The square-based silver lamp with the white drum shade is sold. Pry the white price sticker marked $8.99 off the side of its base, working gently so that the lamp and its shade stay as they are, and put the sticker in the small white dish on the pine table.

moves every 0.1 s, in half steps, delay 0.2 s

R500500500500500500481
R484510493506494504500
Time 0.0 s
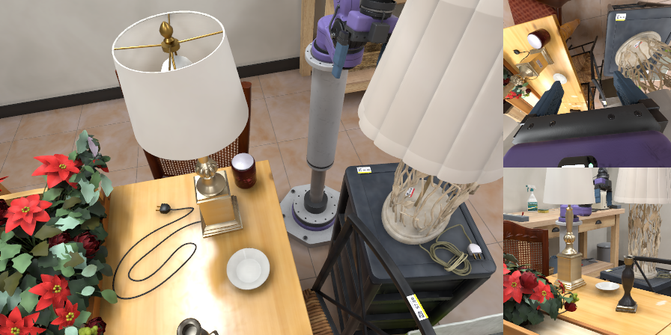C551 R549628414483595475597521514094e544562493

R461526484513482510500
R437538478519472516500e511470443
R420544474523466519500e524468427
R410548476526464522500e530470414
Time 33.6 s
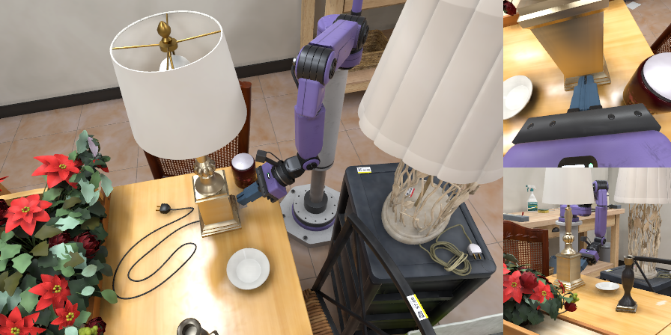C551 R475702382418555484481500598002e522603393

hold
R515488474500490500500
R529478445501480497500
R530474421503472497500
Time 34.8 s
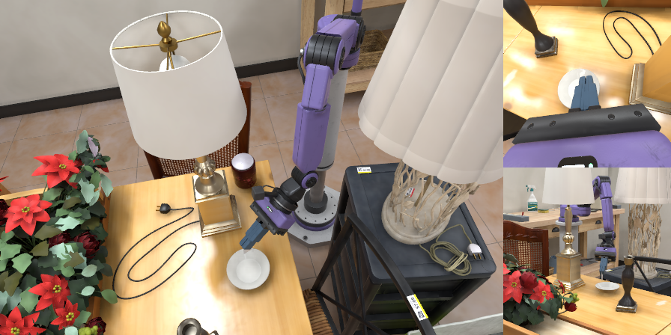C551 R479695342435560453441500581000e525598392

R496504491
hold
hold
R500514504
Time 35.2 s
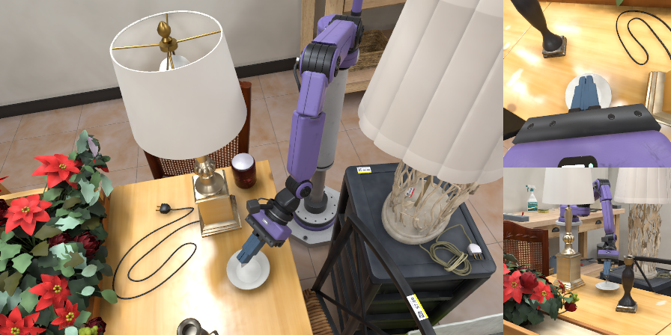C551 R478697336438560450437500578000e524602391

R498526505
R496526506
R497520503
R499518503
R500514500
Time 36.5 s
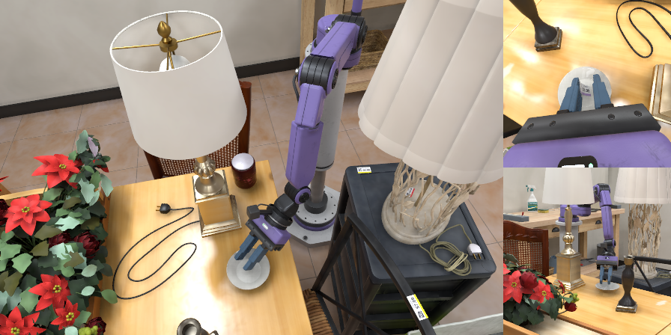C551 R477704337438561450437500577024e523608390

R502504499
R502506499
R503506497
R505506496
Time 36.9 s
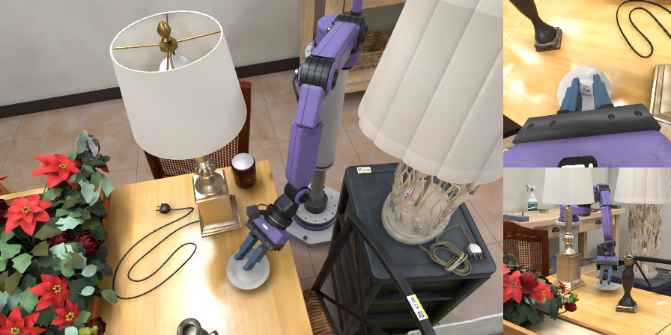C551 R477705337438560450437500577024e523609390

R505508496
R504508494
R504506494
R504504494
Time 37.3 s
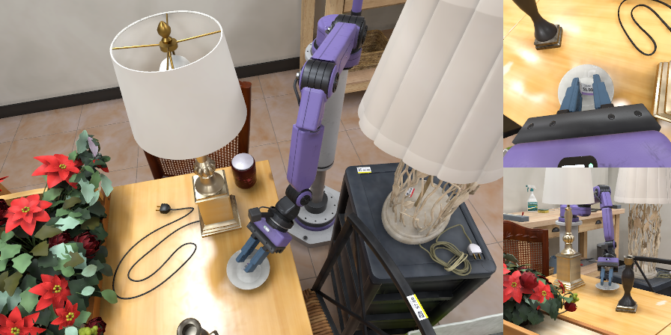C551 R478706336438560450437500577024e524610390

R503502497
hold
hold
hold
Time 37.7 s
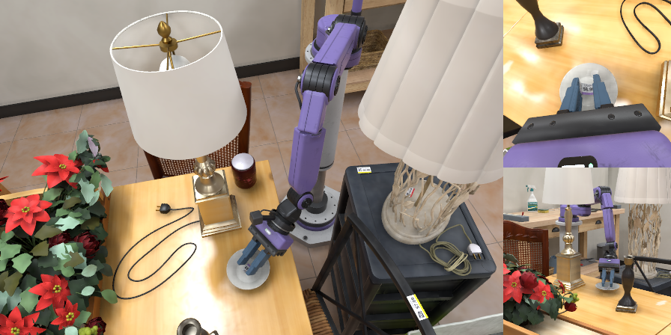C551 R479707335438560450437500577024e524611389

R500502500
R502506499
R501508497
R501506497
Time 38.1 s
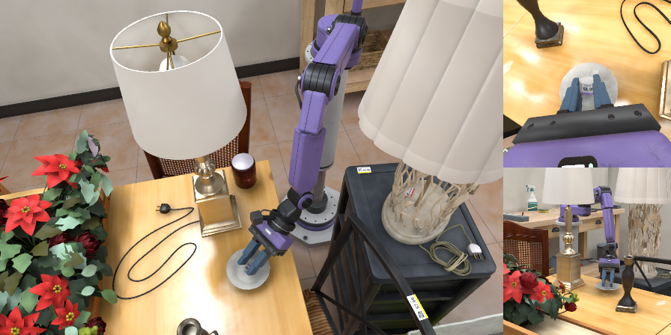C551 R479707335438560450437500577024e524611389

R501506497
R503504497
hold
hold
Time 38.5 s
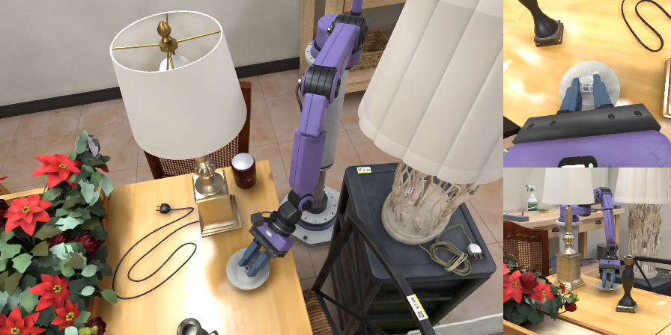C551 R479709335438560450437500577024e524613389

hold
R500500500500500500494
R499500503
hold
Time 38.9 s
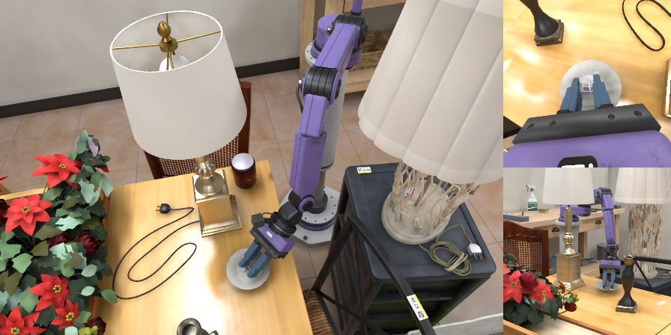C551 R480709334438560450437500577024e525613389

R498502501
R498504501
R498506501
hold
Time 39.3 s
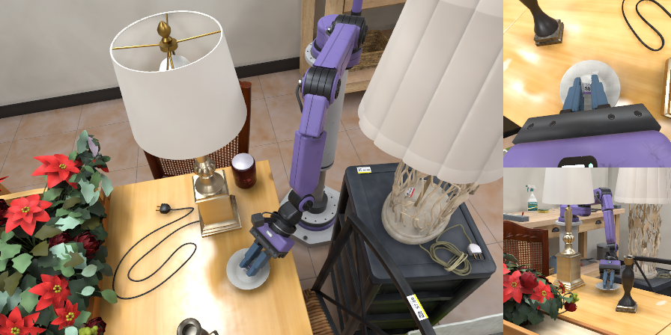C551 R480709335438560450437500577018e525613389

hold
R500504500500500500503
R500504500500500500507
R502504499
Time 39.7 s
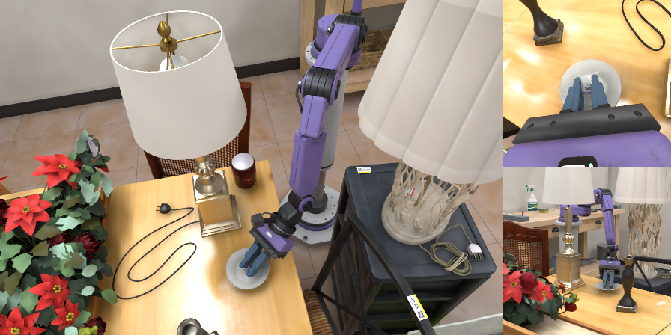C551 R479710334438560449437500577018e524614389

R502504499501500497504
R504504498
R504504498500500500504
hold
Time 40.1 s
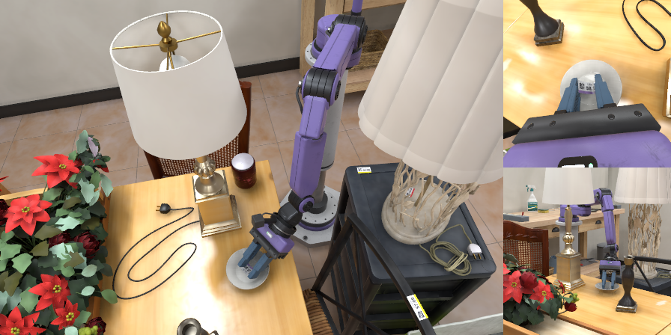C551 R479710334438560449437500577029e525614389

hold
hold
R502502499501500497504
R504502498501500497510
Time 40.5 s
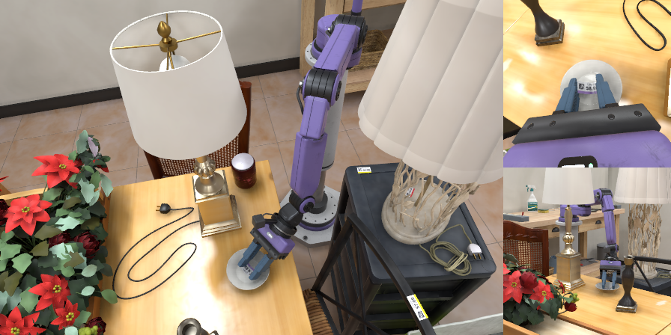C551 R480710334438560449437500577033e525614389

R504498498
R504496498500500500506
R502492499
R500490500500500500504
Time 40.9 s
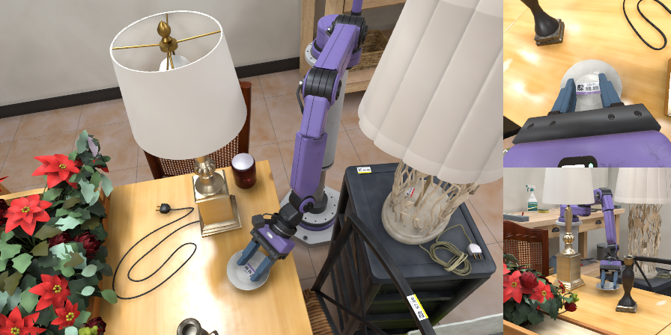C551 R480709334438561450437500578043e525613389

R498492501
R498494501
R498496501
hold
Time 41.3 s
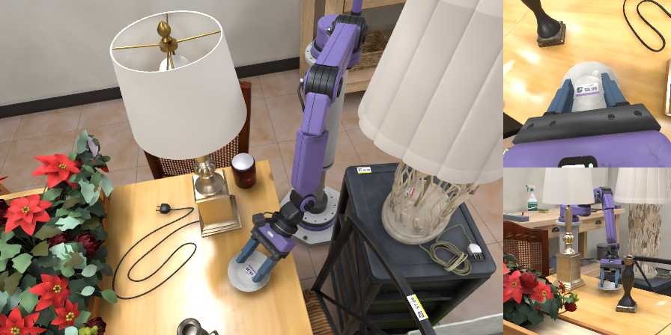C551 R480708334438560450437500577053e525612389

hold
R503478501503500497500
R506452504506502493540
R511436511508504492540
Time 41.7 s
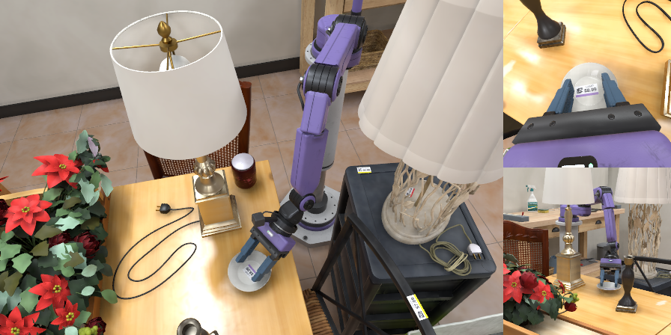C551 R480707334438560450437500578053e525611389

R515432515507504491540
R520430518507504491540
R521436519506504493540
R520448518504504494511
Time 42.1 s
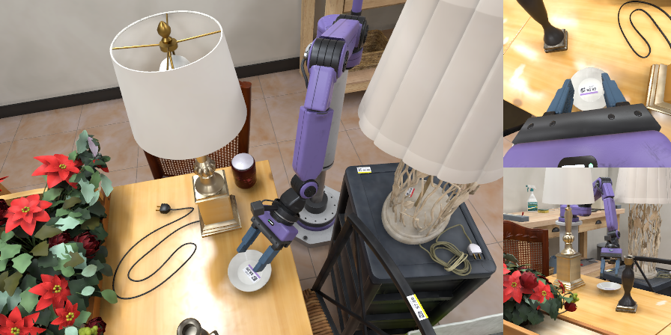C551 R482694336441566454438500579053e528597393

R517462515505504496500
R510478509
hold
hold
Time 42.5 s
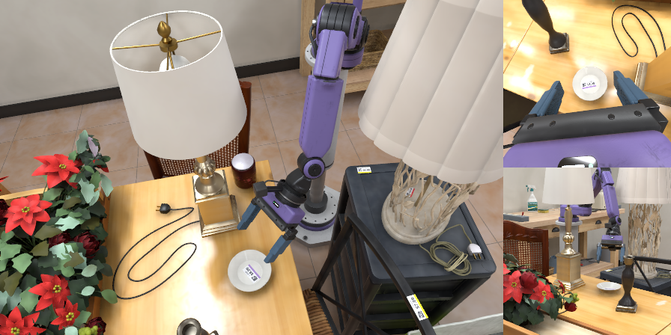C551 R487682340443571458441500581094e532585398

hold
hold
hold
hold
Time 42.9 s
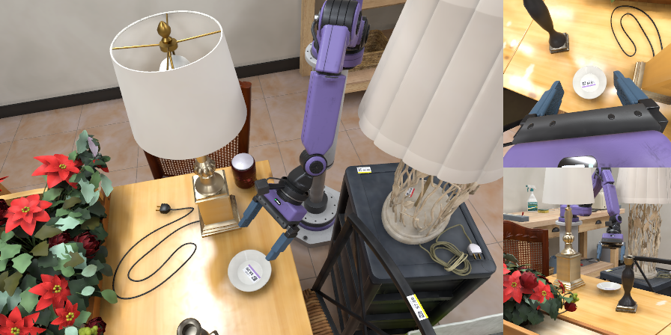C551 R487682340443571458441500581094e532585398

hold
hold
hold
hold
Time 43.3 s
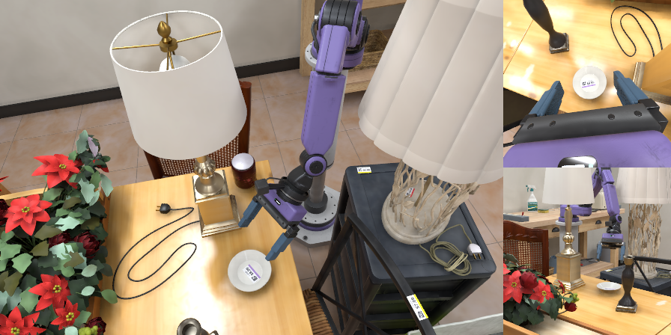C551 R487682340443571458441500581094e532585398

done
